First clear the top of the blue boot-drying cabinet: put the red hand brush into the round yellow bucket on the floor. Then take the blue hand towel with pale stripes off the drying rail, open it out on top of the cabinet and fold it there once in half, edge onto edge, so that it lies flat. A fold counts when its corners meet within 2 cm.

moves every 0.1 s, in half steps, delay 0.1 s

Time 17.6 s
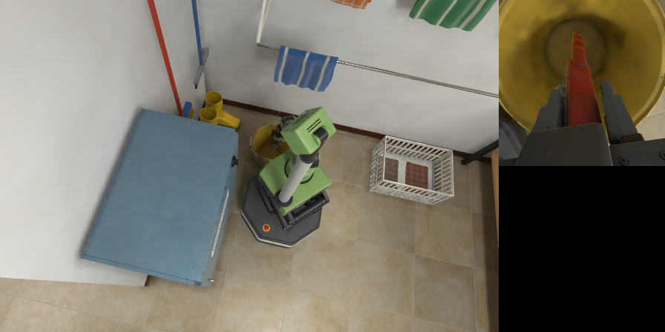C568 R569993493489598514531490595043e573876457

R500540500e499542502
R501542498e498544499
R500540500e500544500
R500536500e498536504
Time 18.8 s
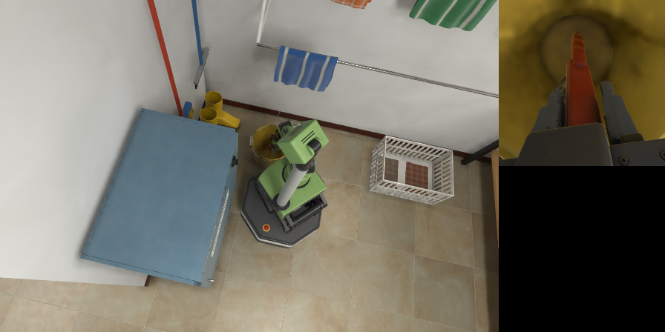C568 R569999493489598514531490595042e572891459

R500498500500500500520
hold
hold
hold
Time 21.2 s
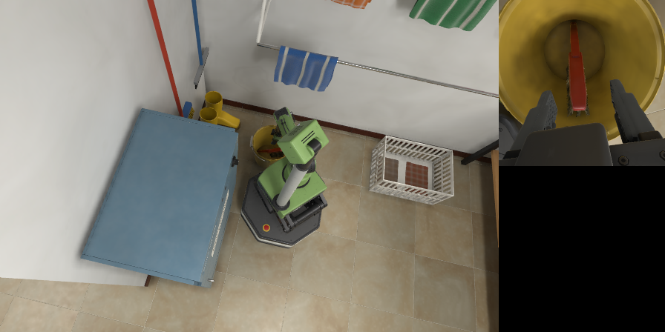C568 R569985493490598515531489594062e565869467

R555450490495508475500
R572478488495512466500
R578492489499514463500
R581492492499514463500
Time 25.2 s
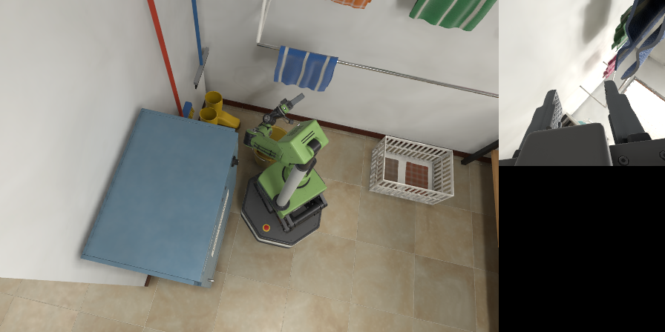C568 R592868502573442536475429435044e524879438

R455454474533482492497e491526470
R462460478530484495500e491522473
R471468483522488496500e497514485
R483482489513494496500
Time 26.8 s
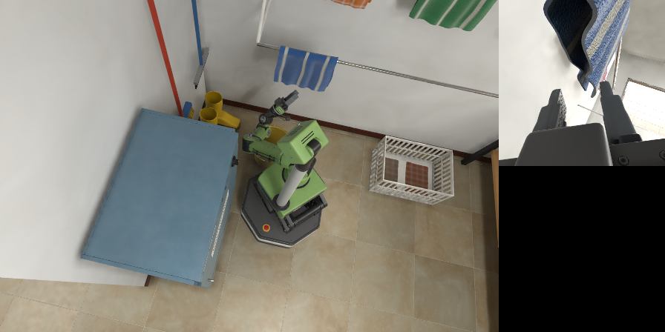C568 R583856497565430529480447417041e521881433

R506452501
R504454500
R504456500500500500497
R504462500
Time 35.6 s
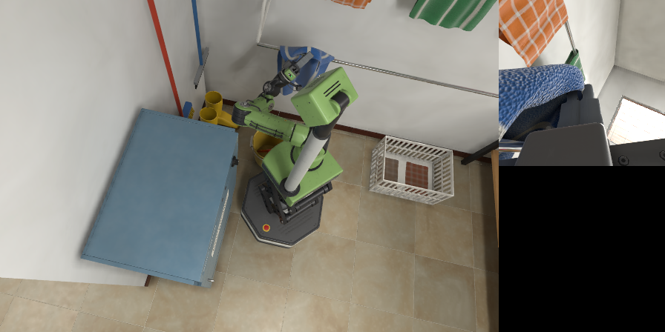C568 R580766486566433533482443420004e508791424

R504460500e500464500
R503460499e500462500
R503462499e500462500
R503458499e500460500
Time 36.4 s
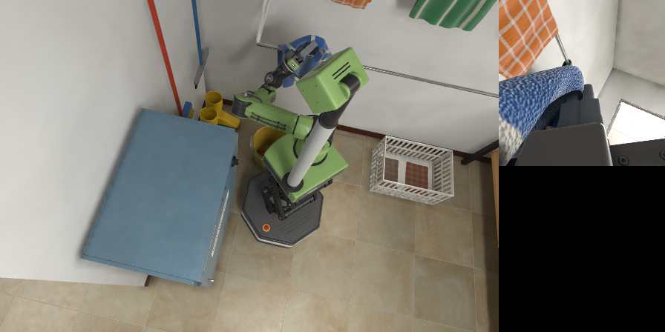C568 R580749486566433533482443420004e508774424

R503462499e500462500
R504470500e502470501
R504476500e502476501
R505482498e502484501
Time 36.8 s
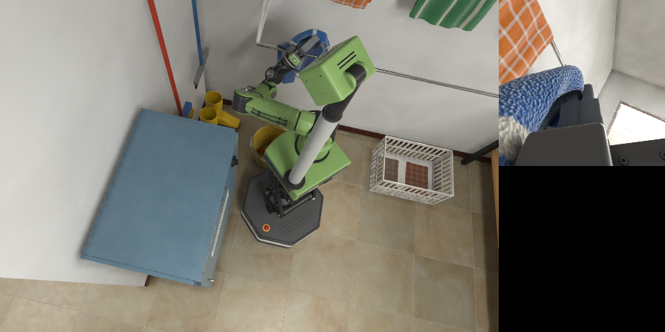C568 R580742486566433533482443420004e508767424

hold
R503496499e500498500
hold
hold
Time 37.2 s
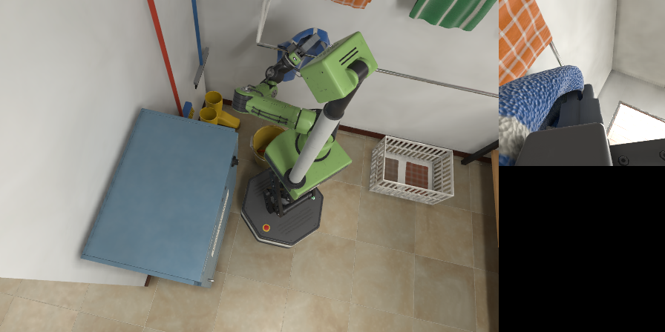C568 R580742486566433533482443420004e508766424

hold
hold
hold
hold
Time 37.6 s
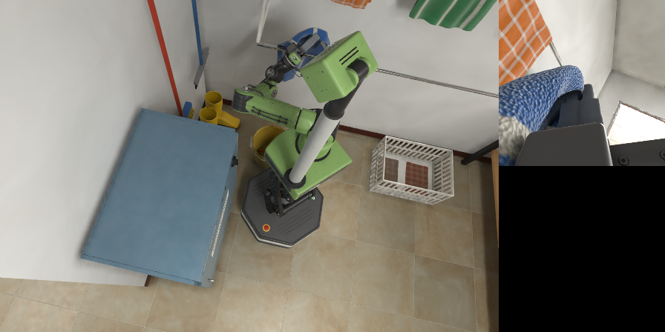C568 R580742486566433533482443420004e508766424

hold
hold
hold
hold
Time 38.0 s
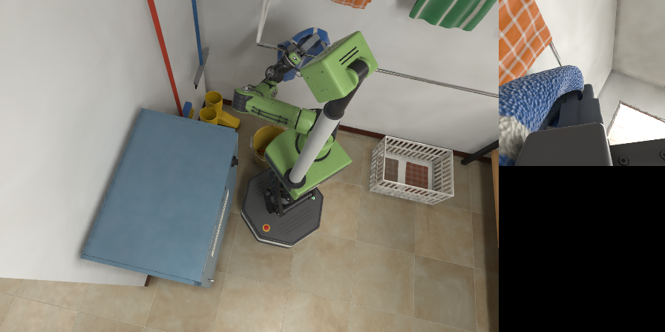C568 R580742486566433533482443420004e508766424

hold
hold
hold
hold
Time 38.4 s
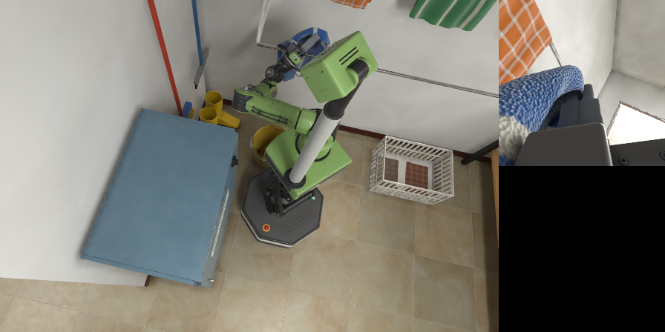C568 R580742486566433533482443420004e508766424

hold
hold
hold
hold
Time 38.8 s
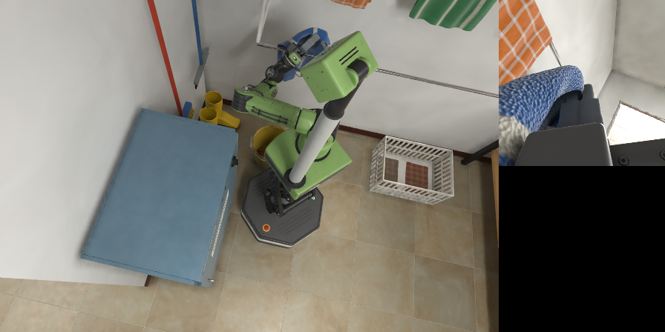C568 R580742486566433533482443420004e508766424

R504498497497500501500
R498498495489500503500
R492498489479500505500
R488498485469502508500
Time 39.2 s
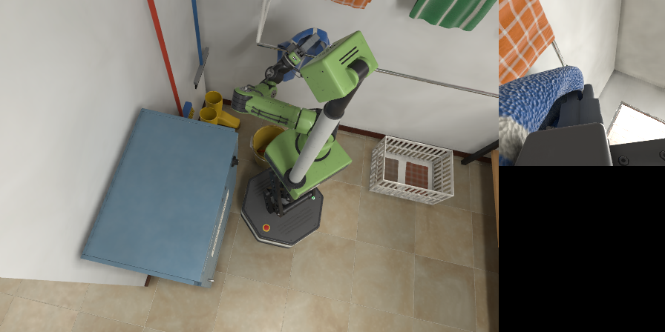C568 R579742486567437538483437425004e506763421

R486498484463502510500
R484498483460500511500
R484500483461500509500
R485502481461502509500
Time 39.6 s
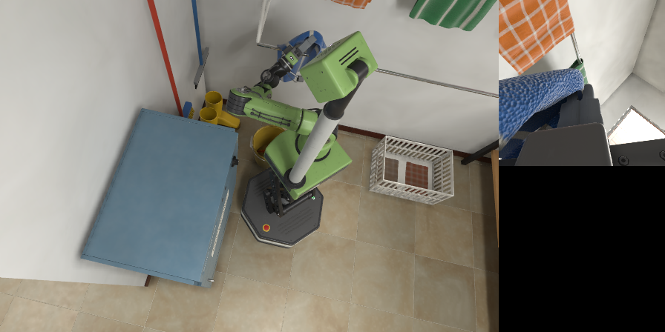C568 R576742482571452551487420442004e503750411

R485500481461502509500
R483500480460502511500
R483500480460502511500
R483502480460502511500
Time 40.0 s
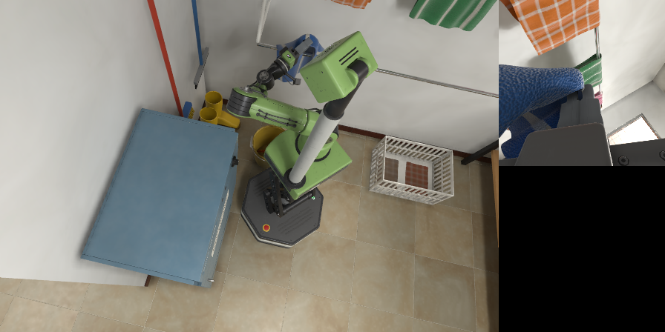C568 R571743478575475562493405470004e506727396

R484502478463502510500
R484502478461500509500
R482500477461500509500
R473502475460502511500
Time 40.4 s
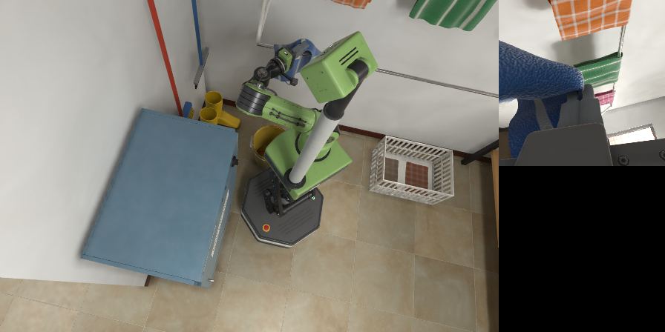C568 R567743474576498565500400498004e515710388

R460504473460504511500
R442508468460504511500
R425510463463504510500
R408512461463504510500
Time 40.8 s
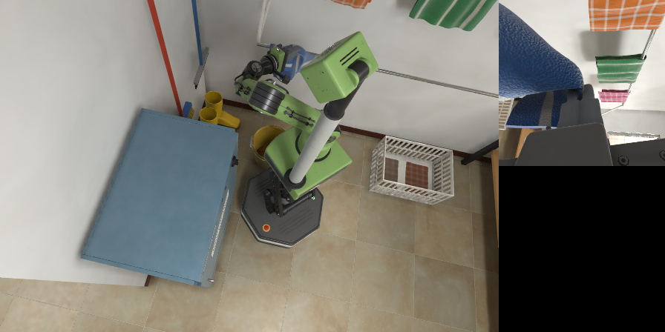C568 R555745467577522560508404525004e522702383

R397514460465504511500
R392514460466498509500
R391514462469492507500
R392512464475482505500
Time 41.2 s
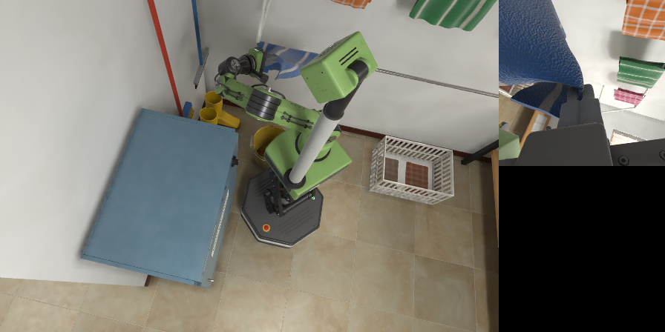C568 R535748460575539554513412546004e519705380

R393510467478474504500
R400508471481468502500
R413508477486464502500
R428508483490462502500
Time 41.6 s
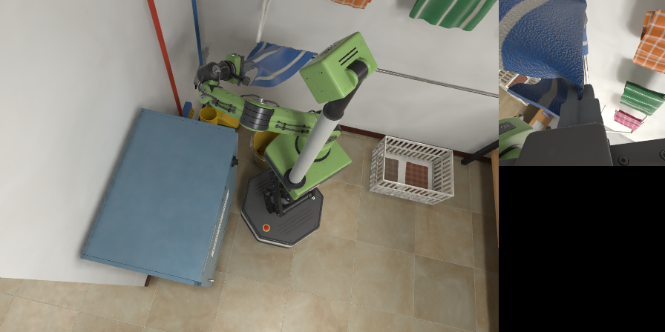C568 R510751453561550562502421561004e515713374

R444508487493460501500
R462508491496458500500
R474508493497458501500
R481508493499460502500
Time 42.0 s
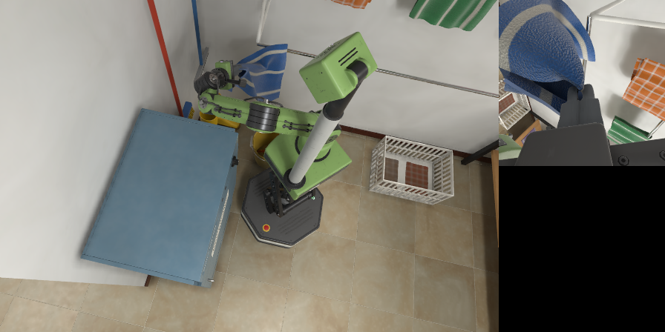C568 R500753451541552575484423562004e522705371

R485506494500460500500
R485506494500460500500
R486506493500460500500
R486508493500460500500
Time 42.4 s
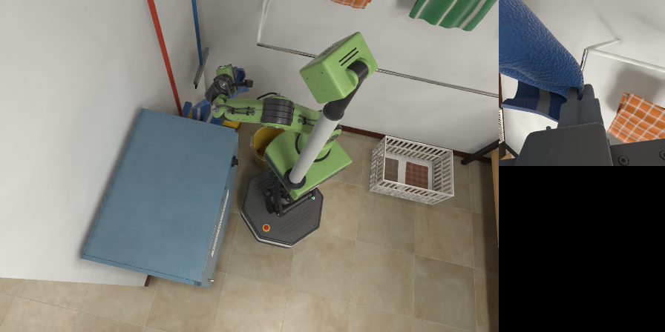C568 R497755449518553583468423555004e531697370

R486508493500458500500
R484508492500458500500
R484506492500460500500
R484506492500460500500
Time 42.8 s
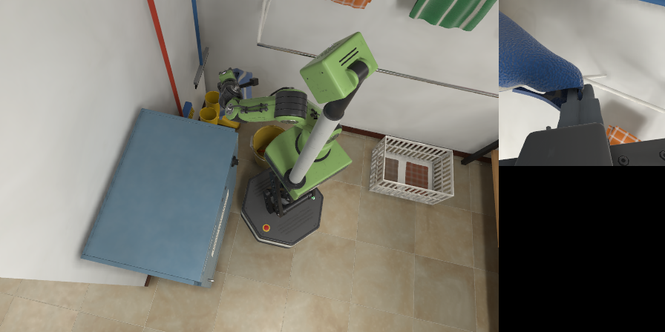C568 R493757448496553585454423545004e538692371

R485506490500460500500
R489506490500466500500
R493502492502476501500
R497500496502486501500
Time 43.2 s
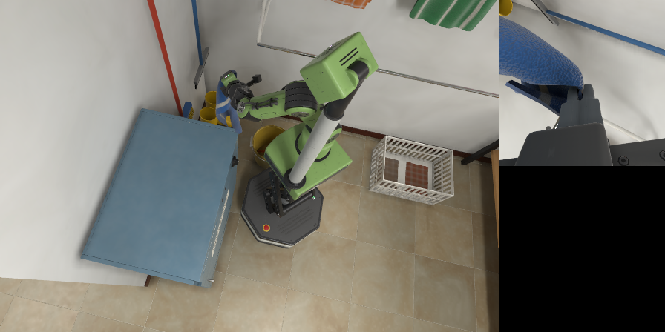C568 R490759446475553581444423532004e544687374

hold
hold
hold
hold
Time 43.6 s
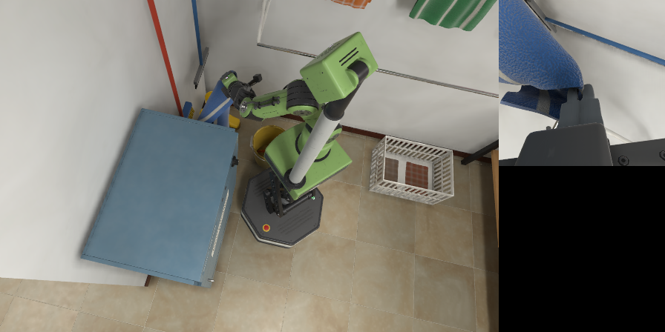C568 R489759446471552580443423530004e545686374

R504496502500500500500
hold
hold
hold
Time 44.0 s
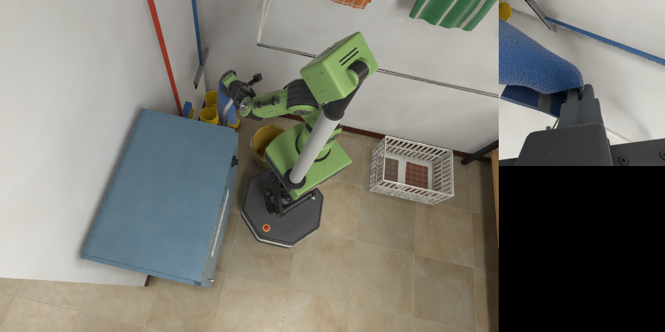C568 R489759446471552580443423530004e545686375

hold
hold
hold
hold
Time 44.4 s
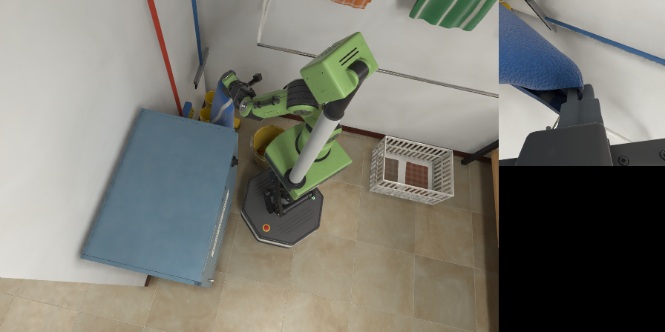C568 R489759446471552580443423530004e545686375

hold
hold
hold
hold
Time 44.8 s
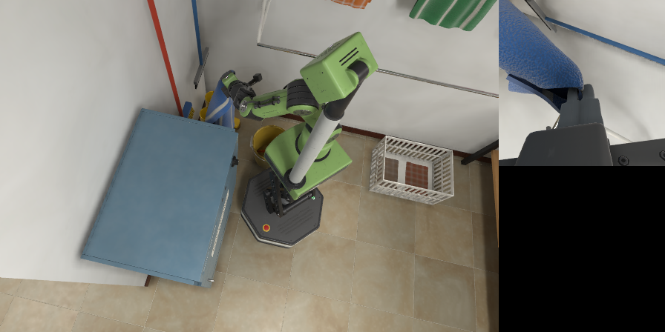C568 R489759446471552580443423530004e545686375

hold
hold
hold
hold
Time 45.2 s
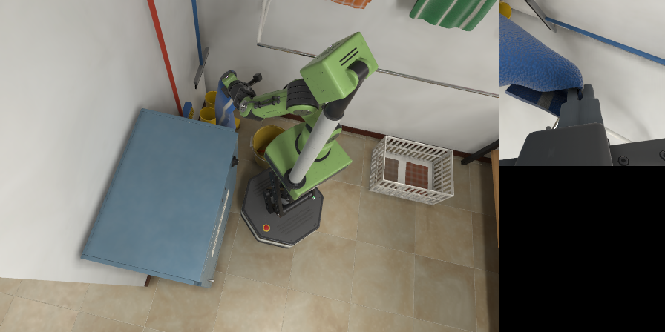C568 R489759446471552580443423530004e545686375

hold
hold
hold
hold
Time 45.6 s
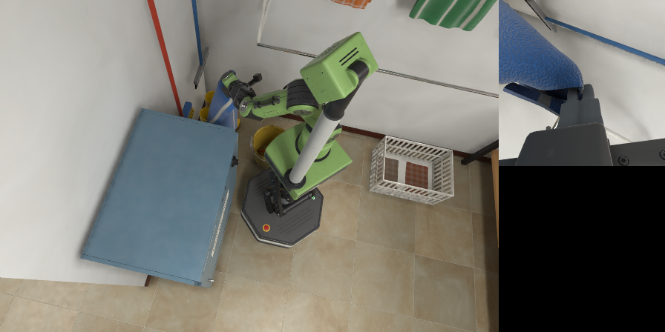C568 R489759446471552580443423530004e545686375

hold
hold
hold
hold
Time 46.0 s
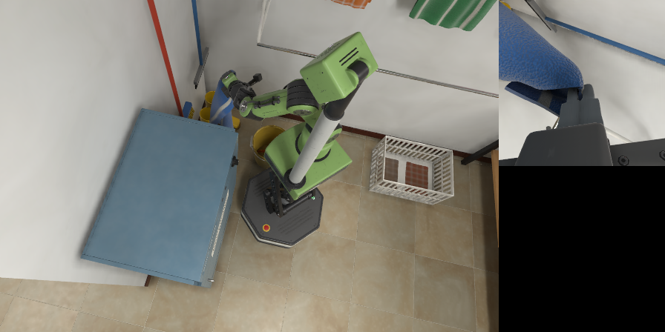C568 R489759446471552580443423530004e545686375

hold
hold
hold
hold
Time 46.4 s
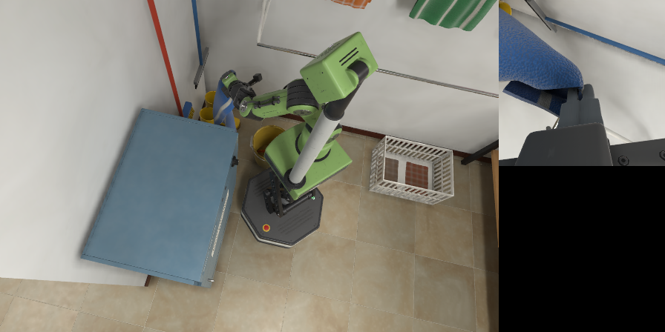C568 R489759446471552580443423530004e545686375

hold
hold
hold
hold
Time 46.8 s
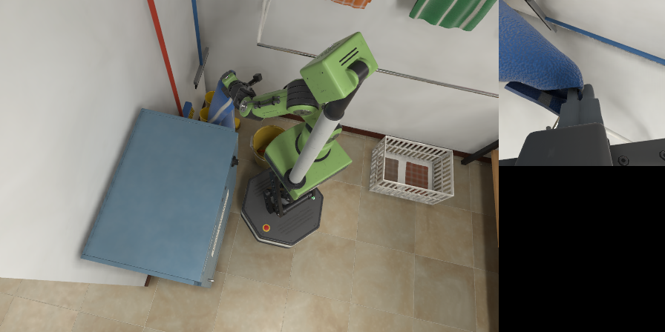C568 R489759446471552580443423530004e545686375

hold
hold
hold
hold
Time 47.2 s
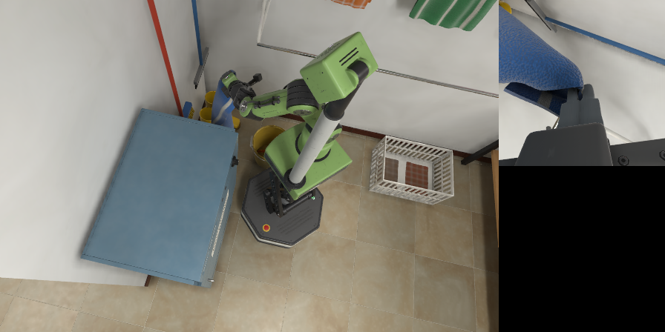C568 R489759446471552580443423530004e545686375

hold
hold
hold
hold
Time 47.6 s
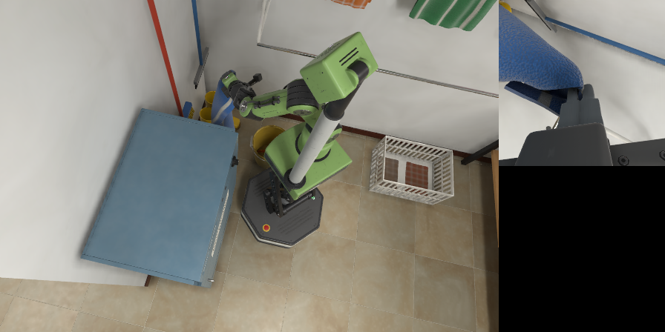C568 R489759446471552580443423530004e545686375

hold
hold
hold
hold
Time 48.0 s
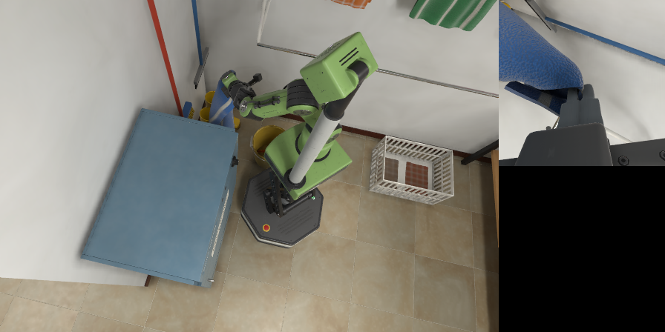C568 R489759446471552580443423530004e545686375

hold
hold
hold
hold
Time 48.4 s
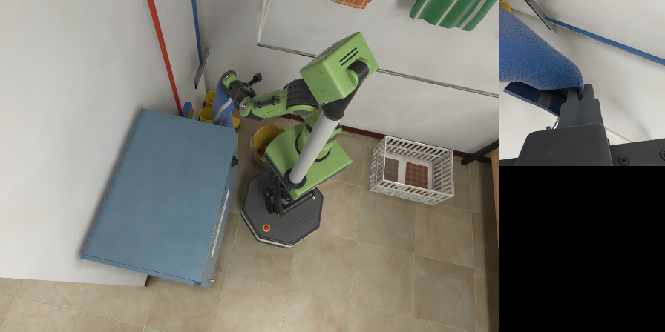C568 R489759446471552580443423530004e545686375

hold
hold
hold
hold
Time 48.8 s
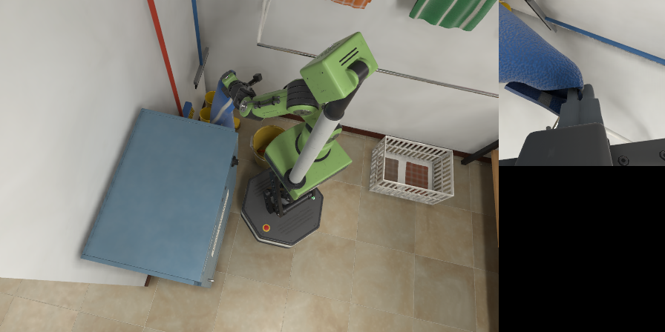C568 R489759446471552580443423530004e545686375

hold
hold
hold
hold
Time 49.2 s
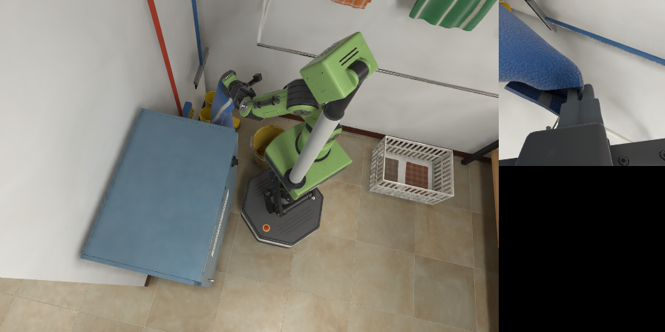C568 R489759446471552580443423530004e545686375

hold
hold
hold
hold
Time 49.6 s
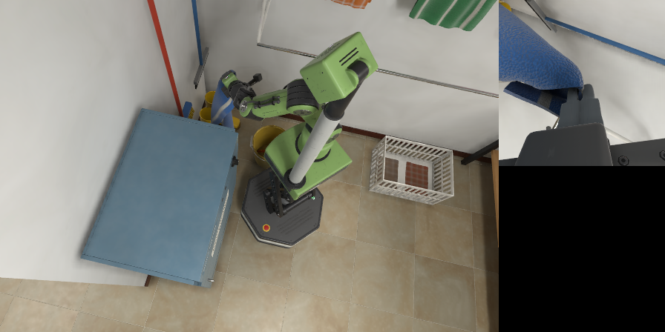C568 R489759446471552580443423530004e545686375

hold
hold
hold
hold
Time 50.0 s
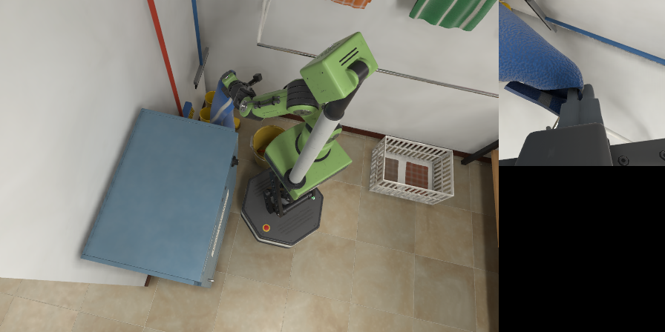C568 R489759446471552580443423530004e545686375

hold
hold
hold
hold
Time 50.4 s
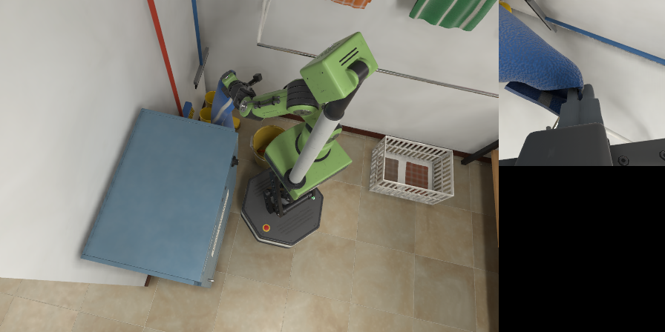C568 R489759446471552580443423530004e545686375

hold
hold
hold
hold
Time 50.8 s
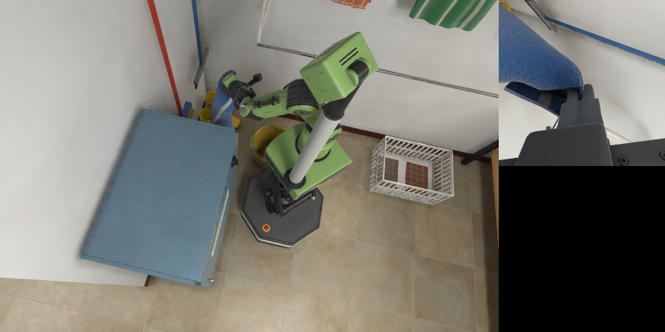C568 R489759446471552580443423530004e545686375

hold
hold
hold
hold
